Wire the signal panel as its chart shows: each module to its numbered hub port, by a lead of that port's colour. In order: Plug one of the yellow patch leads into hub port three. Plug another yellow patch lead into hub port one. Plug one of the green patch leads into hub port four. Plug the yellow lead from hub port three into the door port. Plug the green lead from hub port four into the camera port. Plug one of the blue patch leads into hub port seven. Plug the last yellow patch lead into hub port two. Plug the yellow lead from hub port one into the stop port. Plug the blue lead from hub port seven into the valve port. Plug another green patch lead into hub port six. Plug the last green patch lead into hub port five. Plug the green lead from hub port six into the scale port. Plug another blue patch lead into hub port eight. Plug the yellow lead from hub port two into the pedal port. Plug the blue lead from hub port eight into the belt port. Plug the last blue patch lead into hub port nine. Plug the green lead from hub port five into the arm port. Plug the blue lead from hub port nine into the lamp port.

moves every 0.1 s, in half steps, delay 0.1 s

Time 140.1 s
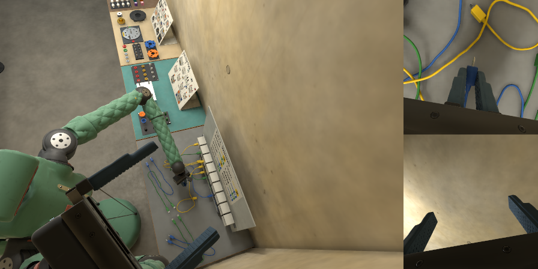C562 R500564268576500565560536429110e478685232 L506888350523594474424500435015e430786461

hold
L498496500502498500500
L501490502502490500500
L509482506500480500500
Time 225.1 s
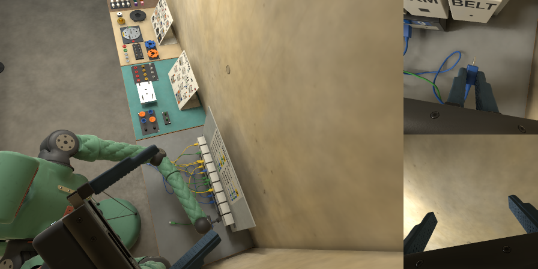C562 R501564267576500565560536429110e478685233 L551867281533594507522500402015e458832378

L545520517
L536508513
L517498508500500500500
L503498503
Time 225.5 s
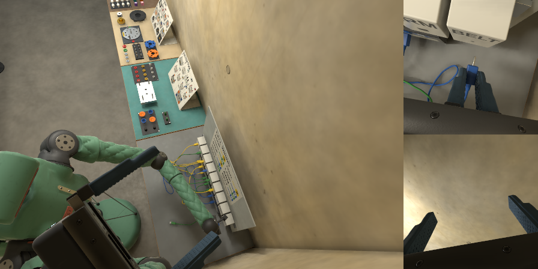C562 R501564267576500565560536429110e478685233 L560871283532594511531500405015e460831373

hold
hold
L502496511
L508496518e510488502
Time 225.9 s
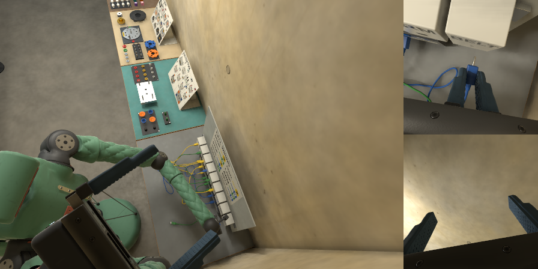C562 R500564267576500565560536429110e478685233 L561871284532594511531500405015e460830373

L512496517
L514496512
L517496508
L517496508
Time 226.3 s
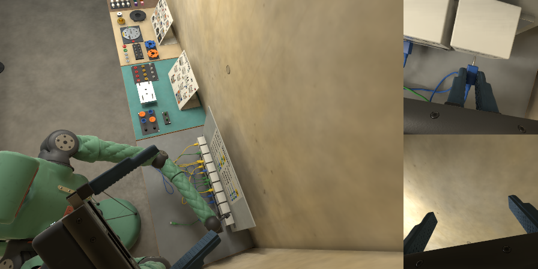C562 R501564267576500565560536429110e478685233 L564871286532594511531500405015e461829375

L521498507
L521498507
L515498506
hold
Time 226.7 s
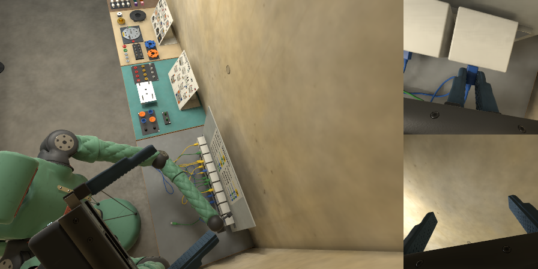C562 R500564267576500565560536429110e478685233 L567871288531594511531501405015e462828373

L503498503
L500498502
L498498501
L496498501
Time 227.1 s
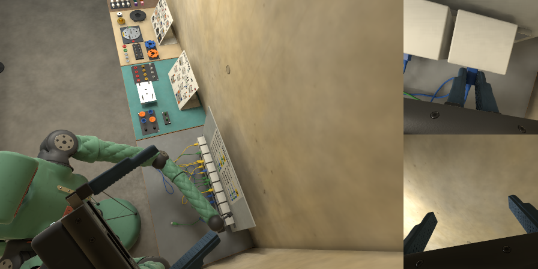C562 R501564267576500565560536429110e478685233 L567871288531594511531501405015e462828373

hold
hold
hold
L496498501500500500516
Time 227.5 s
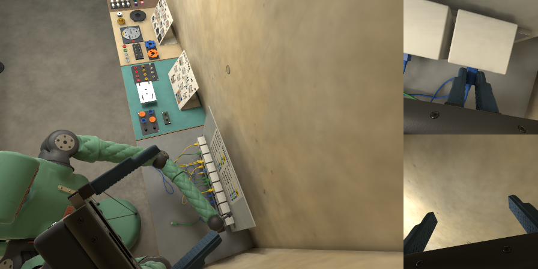C562 R501564267576500565560536429110e478685233 L567871288532594511531500405015e462828374

hold
hold
hold
L494486499
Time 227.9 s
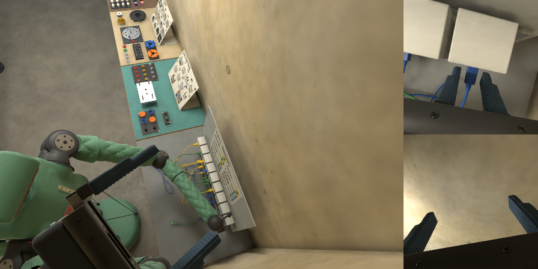C562 R501564267576500565560536429110e478685233 L567871288532594511531500405031e462828374

L488470497
L474452504500498500500
L455442516500492500500
L436454536500482498505e485508535
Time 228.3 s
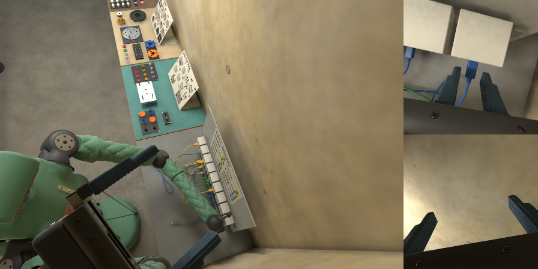C562 R501564267576500565560536429110e478685233 L564866287532594511531500405031e462828375

L421482561501474496500e469524552
L415508578503468497500e455536559
L410518583502466499500e447542557
L410516581502466499500e445538555
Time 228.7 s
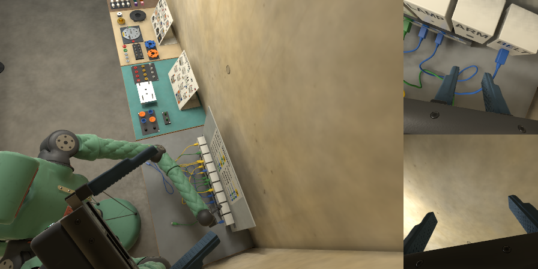C562 R500564267576500565560536429110e478685233 L550861298532593517546500411036e455833387

L410516581502466499500e444536554
L413516578503468497500e443534550
L411518579503466497500e438532551
L411518579504466499500e439530549
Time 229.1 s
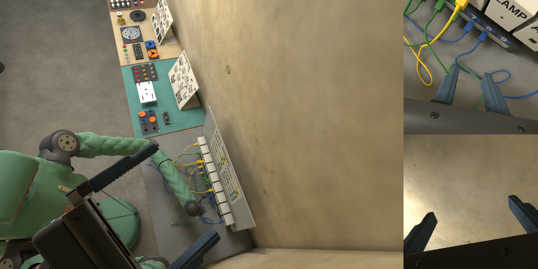C562 R500564268576500565560536429110e478685233 L531865314529592525566499425036e442841399

L411516579504466499500e437528546
L411518579504466499500e435526546
L411516579504466499500e449500564
L413516578504466499500e478460589
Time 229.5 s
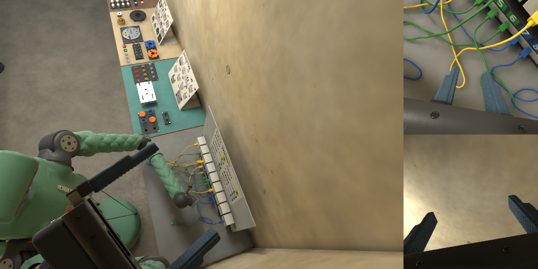C562 R500564268576500565560536429110e478685233 L513869330524591533582499443036e427847411

L413516580504466499500e493434603
L413516580504466499500e492432599
L411516579504466499500e483438588
L409516579504466501500e472444582
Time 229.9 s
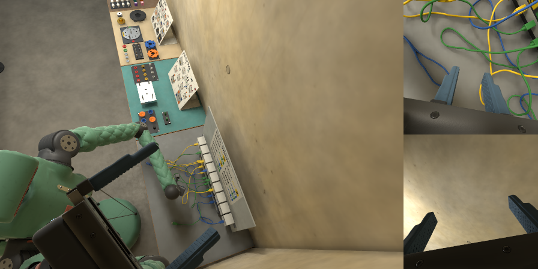C562 R500564268576500565560536429110e478685233 L495872346517590540593499463036e422837431

L410516575504466501500e464454571
L410516575504466501500e455462565
L409514577504466501500e446468563
L412514575504466501500e439474557
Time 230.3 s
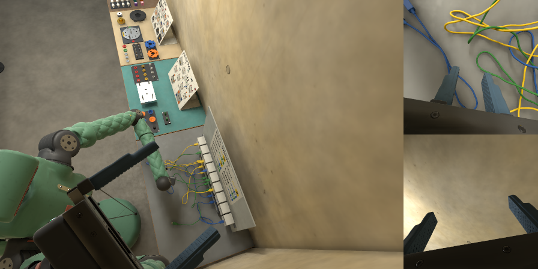C562 R500564268576500565560536429110e478685232 L476876362507589545599499487036e413826448

L411516579504466501500e431476555
L411516577504466501500e428474552
L414516576504468501500e430470549
L418524573504472501500e431468545
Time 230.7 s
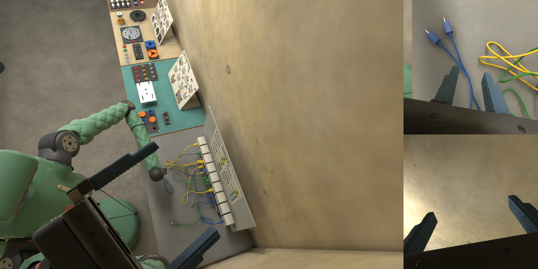C562 R500564268576500565560536429110e478686232 L458880378495588547599500511036e398820460

L434538566504478501500e443470538
L457542551502486500500
L475538535502492500500
L489526520
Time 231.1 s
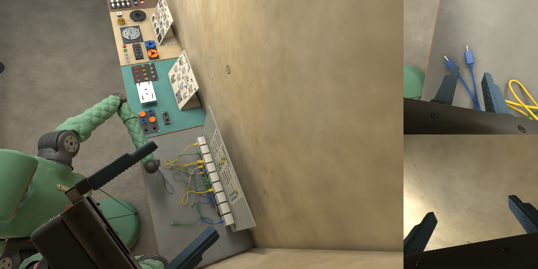C562 R500564268576500565560536429110e478686232 L445887392487587548596500527036e385814469

L497510505
L498500500
hold
hold
